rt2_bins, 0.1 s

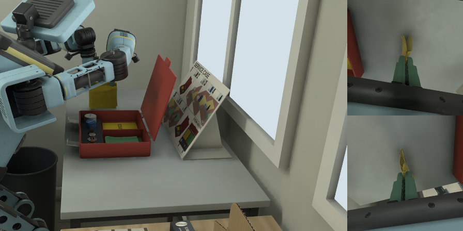R 530 79 968, -14 7 -99, -45 -89 0, 3. L 453 118 968, 13 -7 -99, 45 89 0, 3. Base. Camera -306 -1575 1533, 55 76 -36, 83 -56 7

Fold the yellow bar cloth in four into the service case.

0 130 126 132 130 127 119 251 131 128 132 129 127 119 253 128 128 128
